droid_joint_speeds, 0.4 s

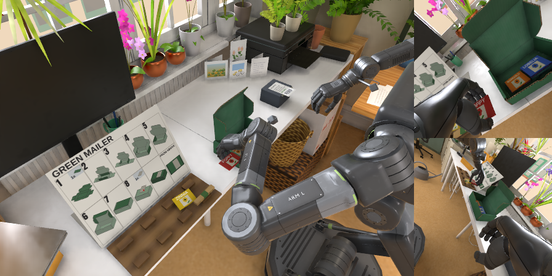R joints 39 97 -64 140 75 -21 -5, 295 -244 877, 11 13 -99, 64 75 17, 31, tips 15 24 124, 21 70 126, 4 70 125, -13 71 122, -28 72 109. L joints 52 50 -64 125 31 -82 66, 440 178 845, 0 0 -100, -100 2 0, 46, tips 14 -14 124, 21 -75 125, 4 -76 125, -12 -76 122, -28 -72 109. Torso joints 271. Base. Camera 52 760 1609, 48 -54 -69, -76 -65 -2

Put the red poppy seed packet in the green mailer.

[0.00, 0.00, 0.00, 0.00, 0.00, 0.00, 0.00, 0.67, 0.000, 0.000, 0.000, 0.000, 0.000, 0.000, 0.000, 0.000, 0.000, 0.000, 0.000, 0.000, 0.000, 0.000, 0.000, 0.13, -0.68, -0.19, -0.32, -0.21, -0.31, 0.16, 0.67, 0.000, 0.000, 0.000, 0.000, 0.000, 0.000, 0.000, 0.000, 0.000, 0.000, 0.000, 0.000, 0.000, 0.000, 0.000, -0.001, 0.000, 0.000, 0.000]
